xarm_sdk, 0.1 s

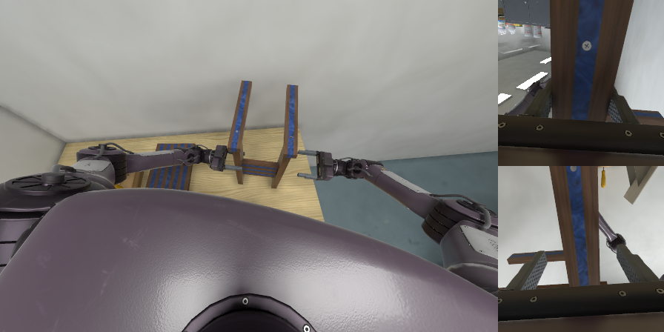R 465 -114 275, -12 99 0, -99 -12 0, 94. L 436 138 231, 11 -99 0, 99 11 0, 64. Base. Camera 116 17 892, 42 11 -90, 25 -97 0
right.set_servo_cartesian([465.4, -114.1, 274.8, -34.3, 89.7, 62.4])
right.set_gripper_position(729)
left.set_servo_cartesian([435.5, 137.5, 230.5, 1.6, 89.8, -82.2])
left.set_gripper_position(494)
base.move(0.0, 0.0, 0.0)

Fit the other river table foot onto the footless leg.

right.set_servo_cartesian([465.1, -108.8, 274.9, -77.9, 89.8, 18.8])
left.set_servo_cartesian([435.2, 137.0, 230.7, -9.2, 89.6, -93.5])
left.set_gripper_position(417)
base.move(0.1, 0.0, 0.0)
